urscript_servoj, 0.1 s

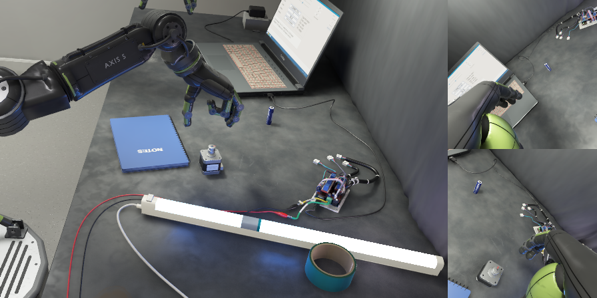R joints 72 17 -51 62 45 -75 21, 681 -123 142, -1 -1 -100, 98 21 -1, 72, tips 15 4 125, 23 92 126, 6 91 126, -10 40 66, -21 39 59. L joints 79 37 -50 95 53 -98 42, 574 200 260, 0 0 -100, -100 0 0, 96, tips 15 12 123, 21 -106 124, 4 -106 125, -13 -107 122, -28 -104 102. Torso joints 329. Camera 614 -959 644, 10 82 -56, 99 -5 11
servoj([1.2578, 0.3045, -0.8963, 1.0877, 0.7790, -1.3026, 0.3591]) # right
rq_move(64) # right
set_thumb([0.015, 0.004, 0.125]) # right
set_index([0.023, 0.092, 0.126]) # right
set_middle([0.006, 0.091, 0.126]) # right
set_ring([-0.010, 0.040, 0.066]) # right
set_little([-0.021, 0.039, 0.059]) # right
servoj([1.3701, 0.6390, -0.8668, 1.6522, 0.9290, -1.7080, 0.7258]) # left
rq_move(0) # left
set_thumb([0.015, 0.012, 0.123]) # left
set_index([0.021, -0.106, 0.124]) # left
set_middle([0.004, -0.106, 0.125]) # left
set_ring([-0.013, -0.107, 0.122]) # left
set_little([-0.028, -0.104, 0.102]) # left
set_torso([0.329])

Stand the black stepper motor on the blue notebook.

servoj([1.2298, 0.2522, -0.9069, 0.9961, 0.7533, -1.2128, 0.3349]) # right
rq_move(88) # right
set_thumb([0.015, 0.009, 0.125]) # right
set_index([0.023, 0.089, 0.126]) # right
set_middle([0.006, 0.086, 0.125]) # right
set_little([-0.021, 0.039, 0.060]) # right
